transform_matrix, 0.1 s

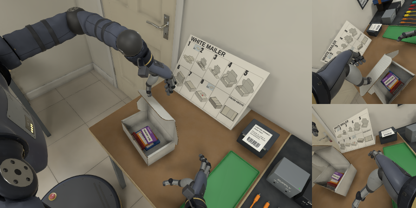R 489 -284 895, -2 86 -50, 100 3 0, 96, tips 15 -37 106, 21 129 107, 4 130 108, -13 131 105, -31 125 84. L 533 -67 1071, -8 3 -100, -95 31 9, 54, tips 15 -12 125, 21 -81 125, 4 -82 125, -13 -82 122, -27 -84 109. Base. Camera 245 -478 1569, 37 55 -75, 84 -55 1
right matrix: -0.014 1.000 -0.022 0.489 0.503 0.026 0.864 -0.284 0.864 0.001 -0.503 0.895; gripper: 0.096; thumb: 0.015 -0.037 0.106; index: 0.021 0.129 0.107; middle: 0.004 0.130 0.108; ring: -0.013 0.131 0.105; little: -0.031 0.125 0.084
left matrix: -0.311 -0.947 -0.083 0.533 -0.950 0.310 0.030 -0.067 -0.003 0.088 -0.996 1.071; gripper: 0.054; thumb: 0.015 -0.012 0.125; index: 0.021 -0.081 0.125; middle: 0.004 -0.082 0.125; ring: -0.013 -0.082 0.122; little: -0.027 -0.084 0.109
base: 0.000 0.000 0.000

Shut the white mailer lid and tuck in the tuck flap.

right matrix: -0.015 1.000 -0.021 0.488 0.504 0.026 0.864 -0.284 0.864 0.002 -0.504 0.896; index: 0.021 0.130 0.107; little: -0.031 0.125 0.083
left matrix: -0.287 -0.958 0.009 0.482 -0.958 0.287 0.001 -0.063 -0.004 -0.009 -1.000 1.071; gripper: 0.049; thumb: 0.015 -0.016 0.124; index: 0.021 -0.078 0.125; middle: 0.004 -0.079 0.125; ring: -0.013 -0.081 0.122; little: -0.027 -0.083 0.109
